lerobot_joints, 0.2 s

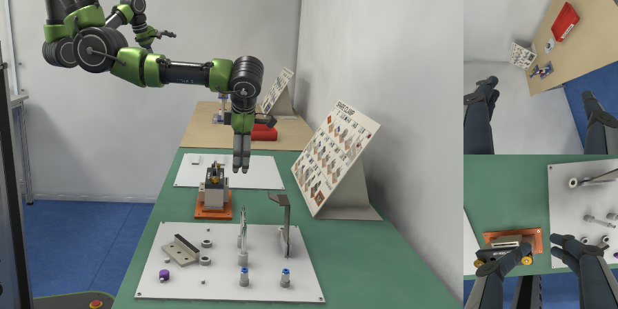R joints 24 19 69 38 -95 82, 548 -356 956, -2 -2 -100, -25 -97 2, 29, tips 0 -23 145, 12 22 147, -12 23 147. L joints 35 -4 130 0 -106 0, 465 492 1190, 71 50 -49, -40 -28 -87, 126, tips 0 75 145, 12 -74 147, -12 -74 147. Torso joints 825. Base. Camera 241 -1337 1282, 27 92 -28, 96 -27 4
{"right_j1.pos": 23.9, "right_j2.pos": 19.3, "right_j3.pos": 68.9, "right_j4.pos": 38.3, "right_j5.pos": -95.4, "right_j6.pos": 82.1, "right_grip.pos": 23, "right_thumb_x.pos": 0.0, "right_thumb_y.pos": -23.4, "right_thumb_z.pos": 145.5, "right_index_x.pos": 11.5, "right_index_y.pos": 22.4, "right_index_z.pos": 146.9, "right_middle_x.pos": -11.5, "right_middle_y.pos": 22.5, "right_middle_z.pos": 146.6, "left_j1.pos": 34.6, "left_j2.pos": -3.7, "left_j3.pos": 129.7, "left_j4.pos": -0.1, "left_j5.pos": -105.7, "left_j6.pos": 0.2, "left_grip.pos": 100, "left_thumb_x.pos": 0.0, "left_thumb_y.pos": 75.2, "left_thumb_z.pos": 145.4, "left_index_x.pos": 11.5, "left_index_y.pos": -74.1, "left_index_z.pos": 146.5, "left_middle_x.pos": -11.5, "left_middle_y.pos": -74.1, "left_middle_z.pos": 146.5, "t1.pos": 825.4, "forward.pos": 0.0, "left.pos": 0.0, "turn_left.pos": 0.0}

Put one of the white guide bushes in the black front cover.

{"right_j1.pos": 23.8, "right_j2.pos": 18.8, "right_j3.pos": 70.0, "right_j4.pos": 38.3, "right_j5.pos": -95.7, "right_j6.pos": 82.4, "right_grip.pos": 23, "right_thumb_x.pos": 0.0, "right_thumb_y.pos": -22.7, "right_thumb_z.pos": 145.4, "right_index_x.pos": 11.5, "right_index_y.pos": 21.8, "right_index_z.pos": 146.8, "right_middle_x.pos": -11.5, "right_middle_y.pos": 22.6, "right_middle_z.pos": 146.6, "left_j1.pos": 35.2, "left_j2.pos": -3.8, "left_j3.pos": 129.9, "left_j4.pos": 0.1, "left_j5.pos": -105.7, "left_j6.pos": -0.2, "left_grip.pos": 100, "left_thumb_x.pos": 0.0, "left_thumb_y.pos": 75.2, "left_thumb_z.pos": 145.4, "left_index_x.pos": 11.5, "left_index_y.pos": -74.1, "left_index_z.pos": 146.5, "left_middle_x.pos": -11.5, "left_middle_y.pos": -74.1, "left_middle_z.pos": 146.5, "t1.pos": 825.4, "forward.pos": 41.5, "left.pos": -21.0, "turn_left.pos": 0.0}
